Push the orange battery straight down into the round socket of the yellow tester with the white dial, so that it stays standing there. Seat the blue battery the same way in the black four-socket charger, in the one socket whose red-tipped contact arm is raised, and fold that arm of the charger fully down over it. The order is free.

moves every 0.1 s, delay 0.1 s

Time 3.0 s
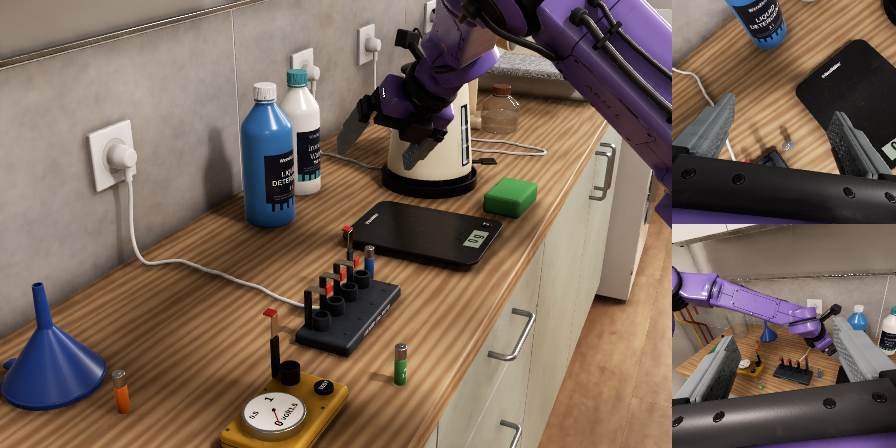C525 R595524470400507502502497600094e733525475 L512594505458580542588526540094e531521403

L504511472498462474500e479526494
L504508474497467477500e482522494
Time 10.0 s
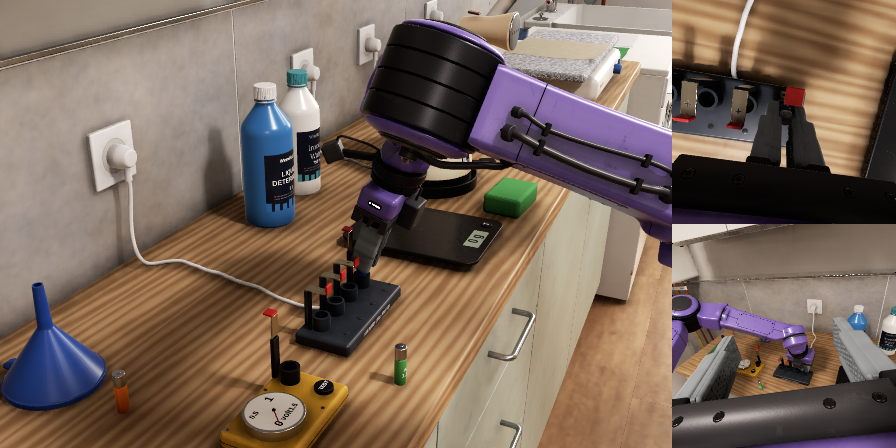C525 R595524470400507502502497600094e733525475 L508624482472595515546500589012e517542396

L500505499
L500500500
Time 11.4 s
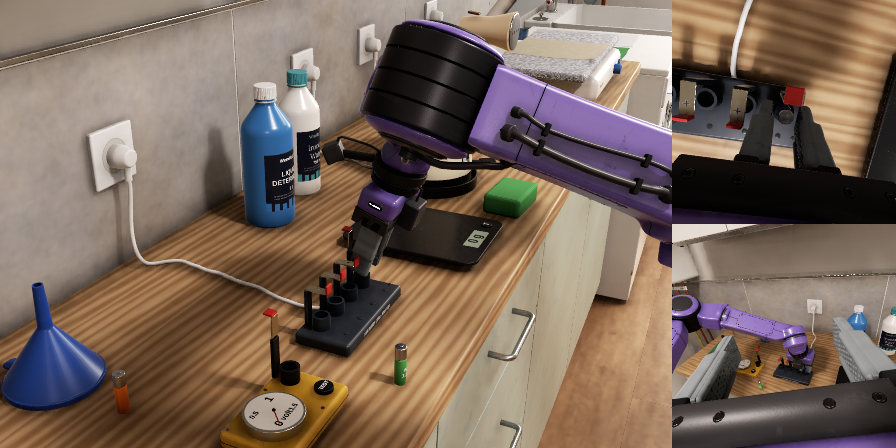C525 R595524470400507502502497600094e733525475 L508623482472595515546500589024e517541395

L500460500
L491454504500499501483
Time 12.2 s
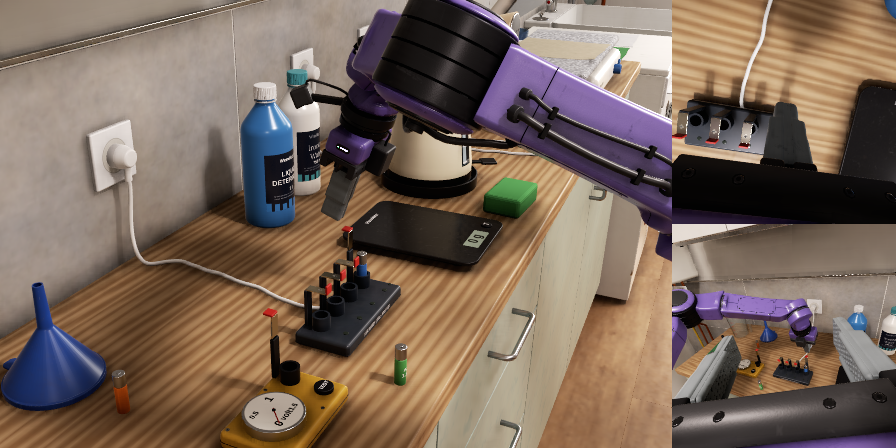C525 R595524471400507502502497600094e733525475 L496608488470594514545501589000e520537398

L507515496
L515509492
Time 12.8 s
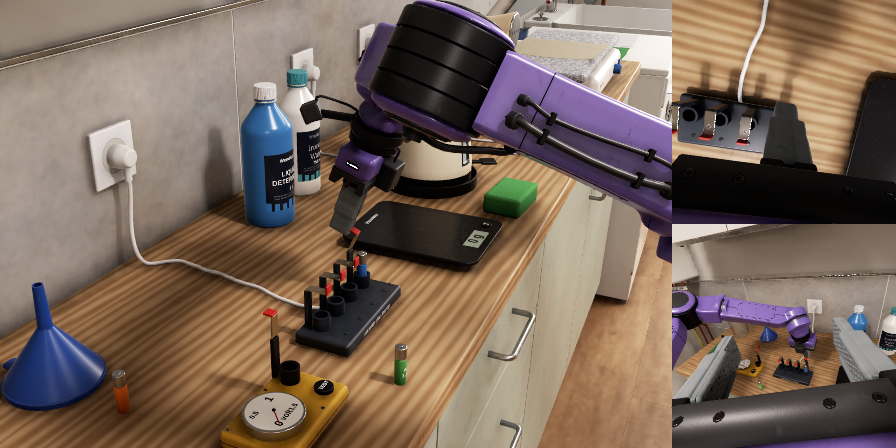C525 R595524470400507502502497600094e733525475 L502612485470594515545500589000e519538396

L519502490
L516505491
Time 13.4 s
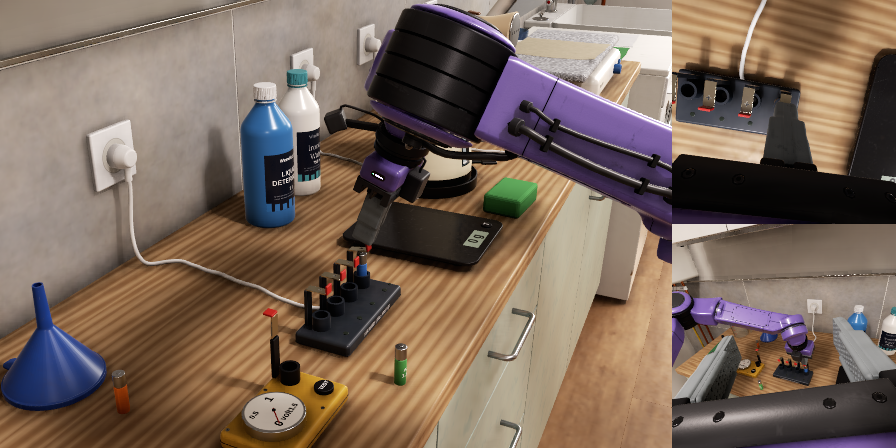C525 R595524470400507502502497600094e733525475 L508615481470594515545500589000e518539393

hold
hold
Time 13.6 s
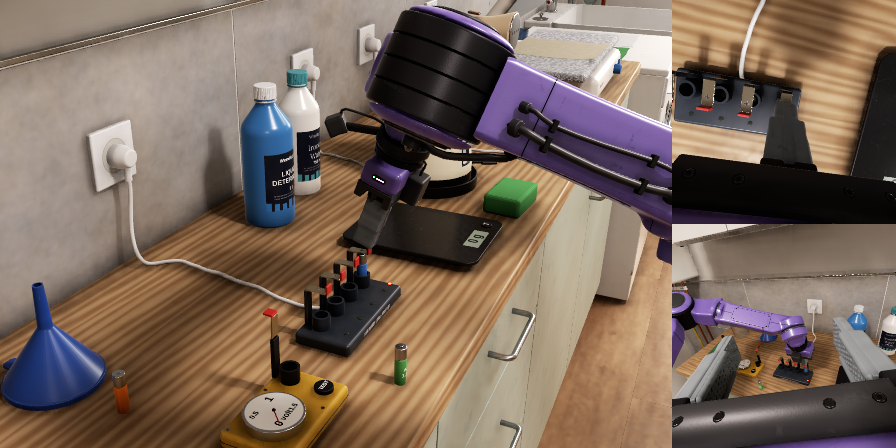C525 R595524470400507502502497600094e733525475 L508615481470594515545500589000e518539393

L496489496500499500500
L489478490
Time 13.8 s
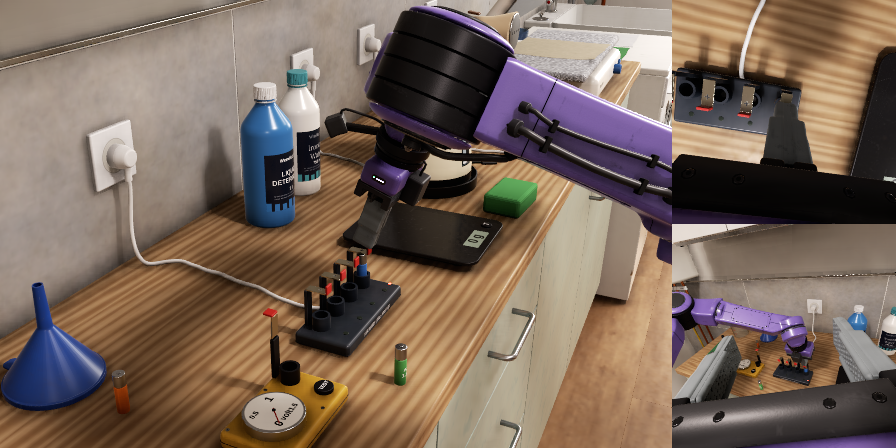C525 R595524470400507502502497600094e733525475 L508615481470594514545501589000e518539393

L474475476501497500500
L460481463501496500500
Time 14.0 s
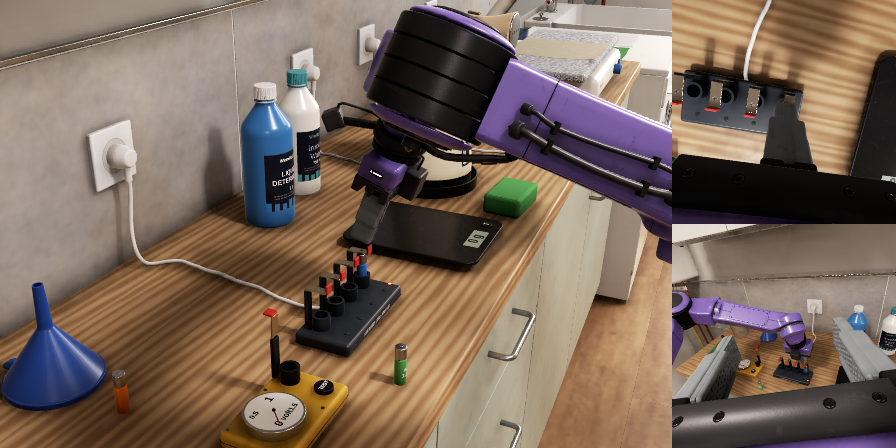C525 R595524471400507502502497600094e733525475 L505611479470594514544500590000e518539389

L450490452500495500500e489537448
L445497448499494500514e487564448
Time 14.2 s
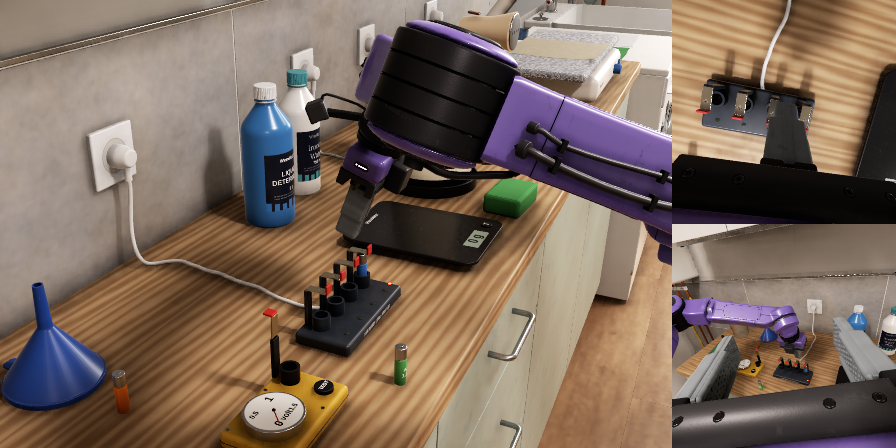C525 R595524470400507502502497600094e733525475 L498608472469594515541499591000e516543381

L444501448499494501511
L444504448499494500516e497603462
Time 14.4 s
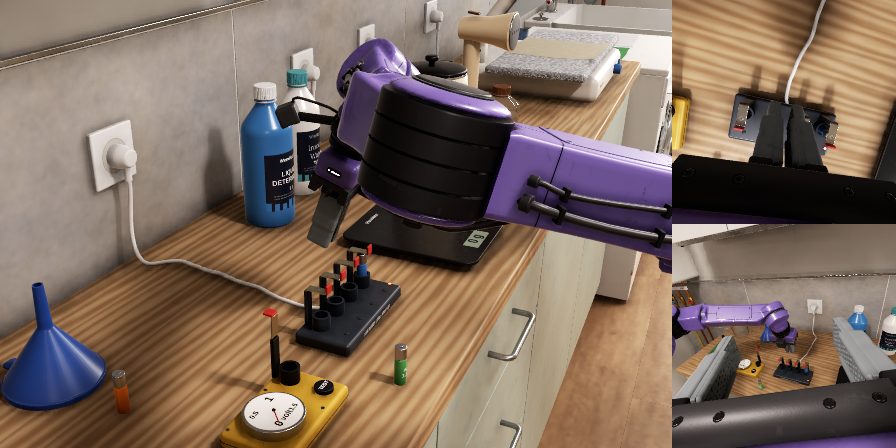C525 R595524470400507502502497600094e733525475 L490608464469594514539500592011e514555373

L444506447499493500500e505587470
L443508444499492500527e510559474
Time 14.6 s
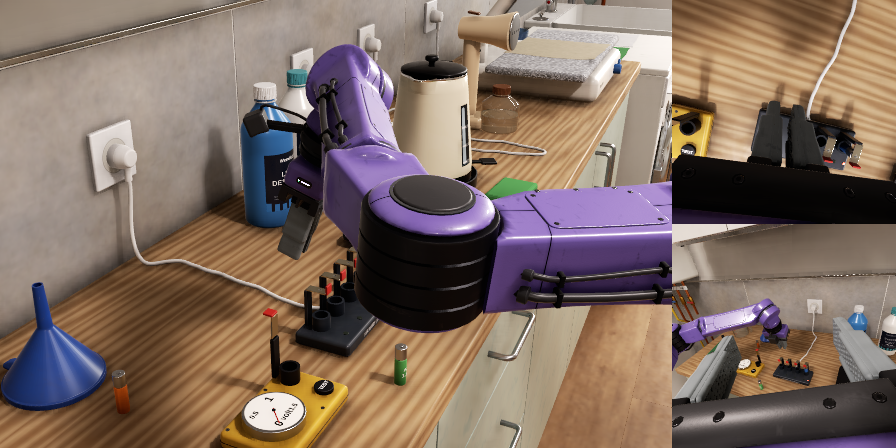C525 R594524470400507502502497600094e733525475 L481608457469594514537499593025e514571369

L442509441498491500500e511534475
L441508441498491501504e510521478
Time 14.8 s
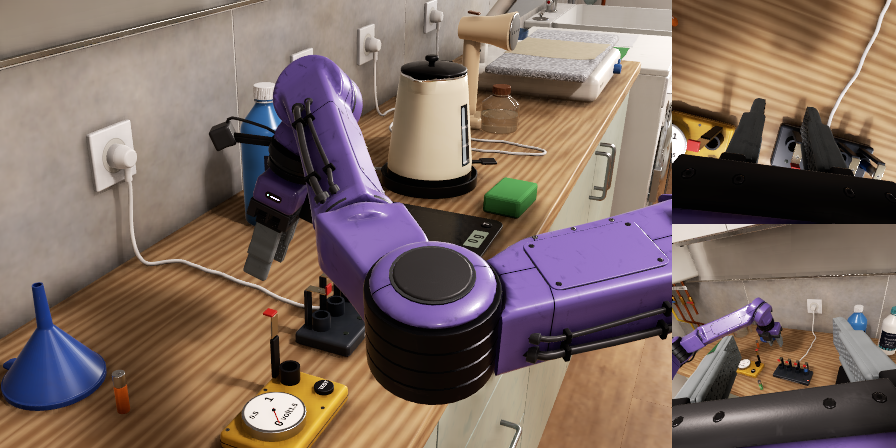C525 R595524471400507502502497600094e733525475 L473610449469594512533499594038e516578365

L441508442499492501500
L441508445499493501500
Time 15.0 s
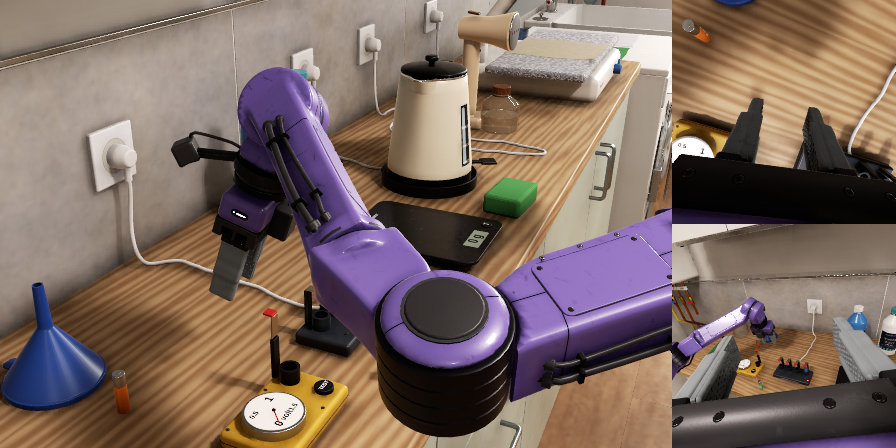C525 R595524470400507502502497600094e733525475 L464611440468594510529499596042e518581362

L444510448499494501500
L448511452
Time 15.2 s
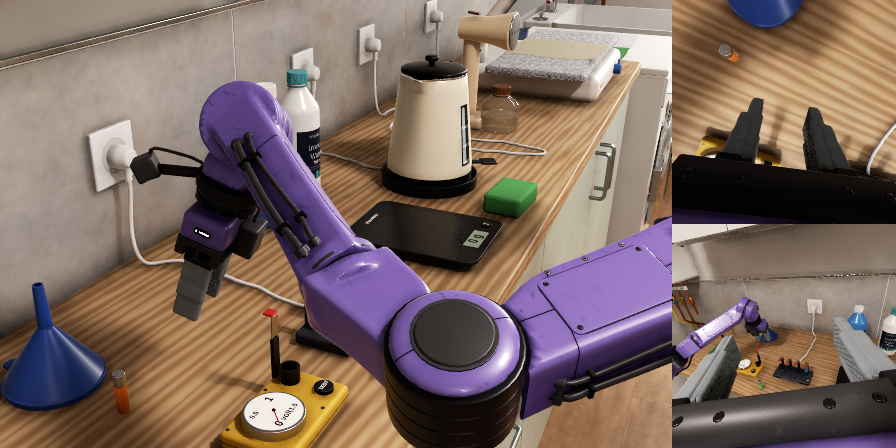C525 R595524470400507502502497600094e733525475 L455612432468594509526499597042e519583360

L456514460499497501500
L464516468
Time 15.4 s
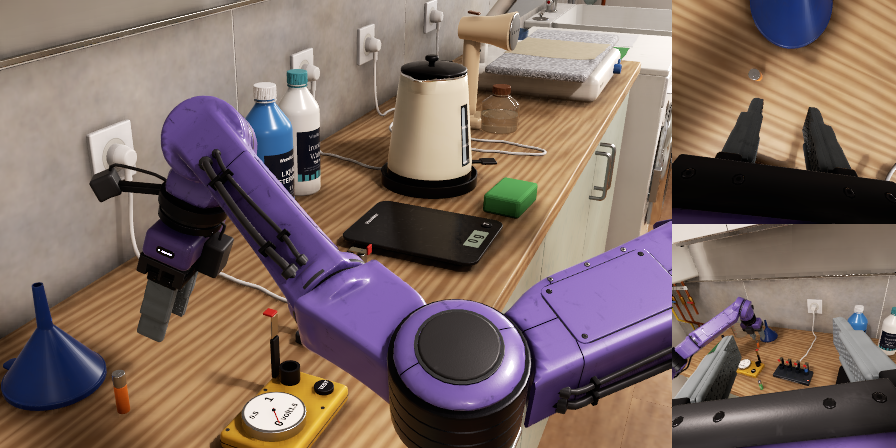C525 R595524470400507502502497600094e733525475 L448614425468594508524500597042e519583359

L477514480
L487509489
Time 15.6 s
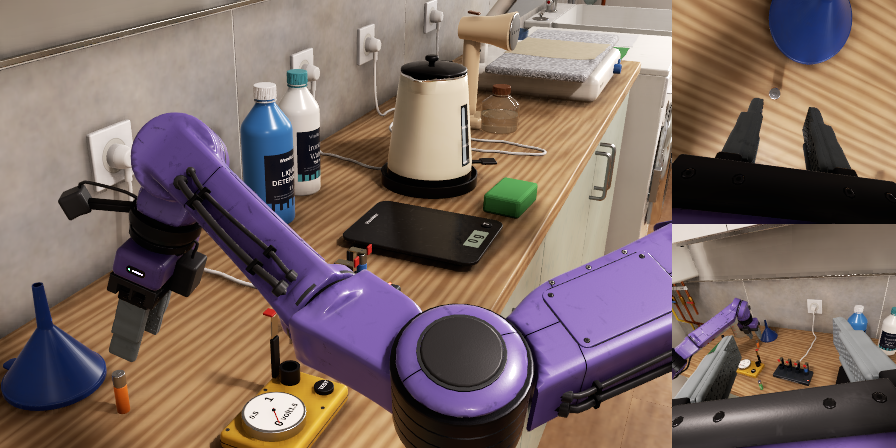C525 R595524470400507502502497600094e733525475 L443617421468594508524500597042e519584359

hold
hold
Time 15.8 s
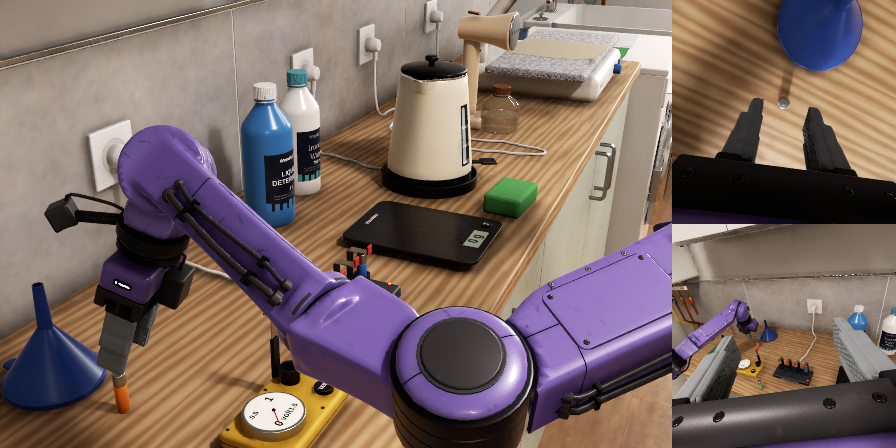C525 R595524470400507502502497600094e733525475 L442618420467594508523500597042e519584359

hold
hold
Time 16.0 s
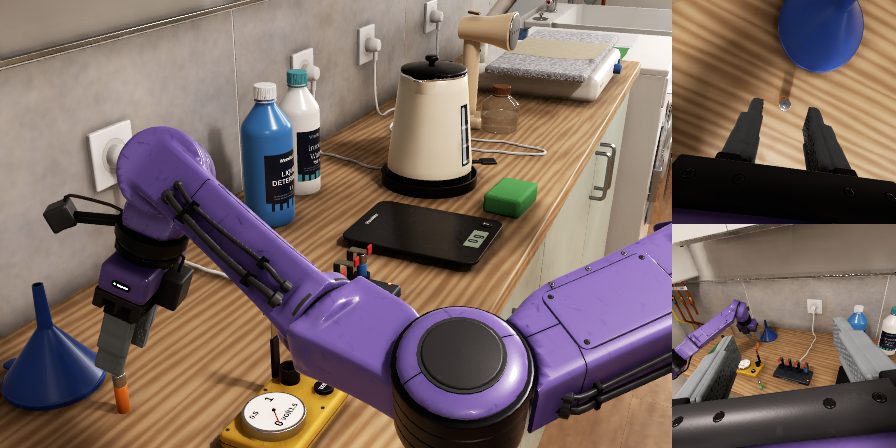C525 R595524470400507502502497600094e733525475 L442617420467594508523500597042e519584359

L499508501500500500487
L498516501500500500486
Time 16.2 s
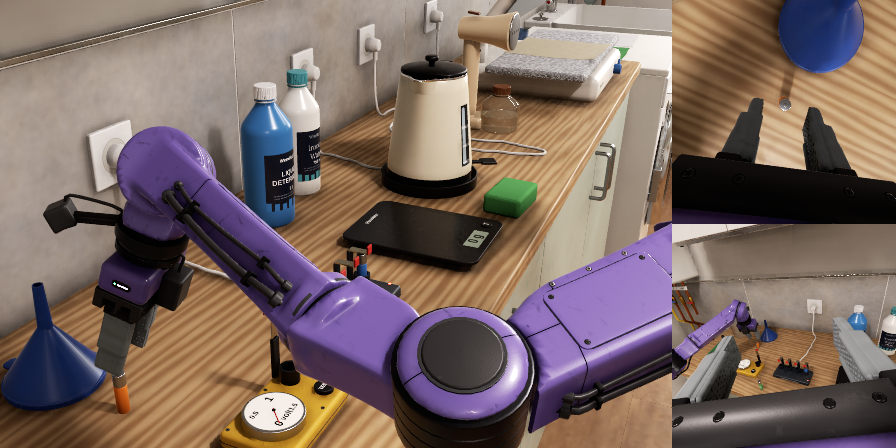C525 R595524470400507502502497600094e733525475 L442618420467594508523500597029e520584359

L498523502
L497526501
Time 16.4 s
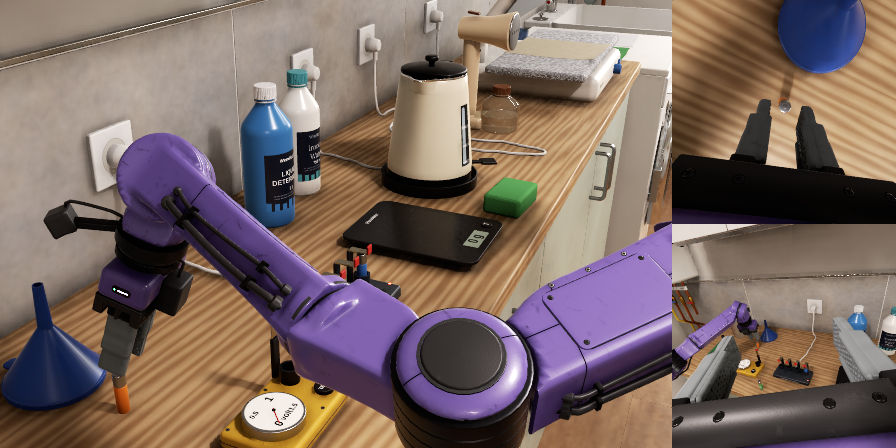C525 R595524470400507502502497600094e733525475 L442621420467594508523500597028e520585359

L497524501
L497520501
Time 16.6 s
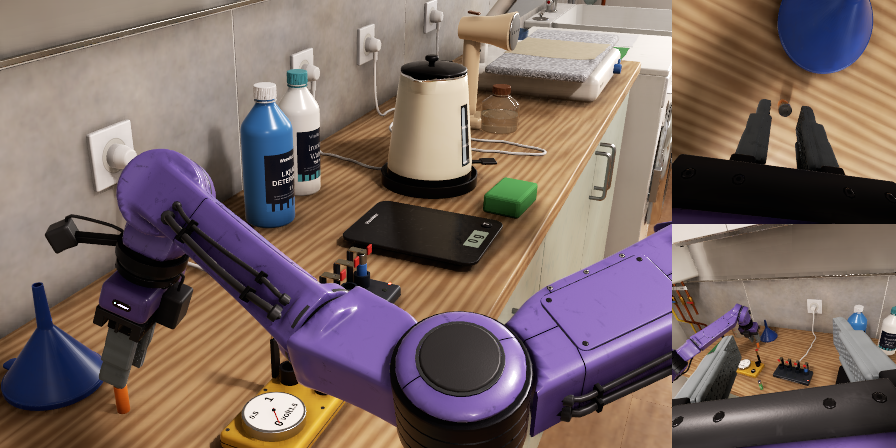C525 R595524470400507502502497600094e733525475 L441625420467594508523500597028e520586359

L498513501
hold
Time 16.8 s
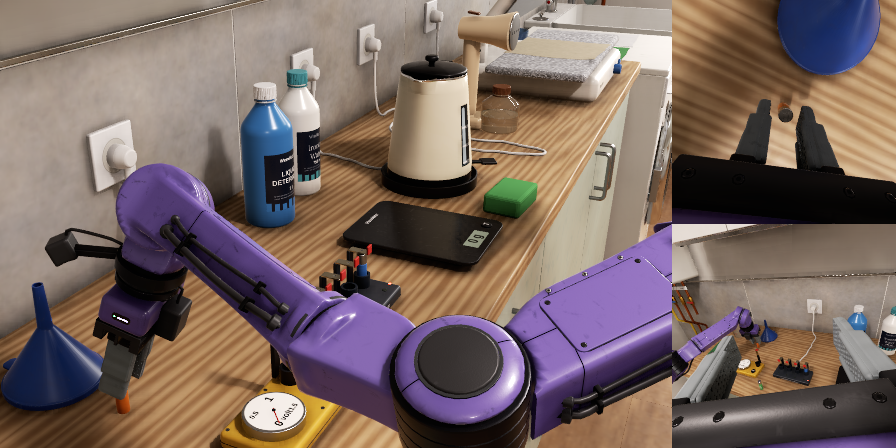C525 R595524470400507502502497600094e733525475 L441628420467594508523500597028e520586360

L500503500
L501501500500500500472
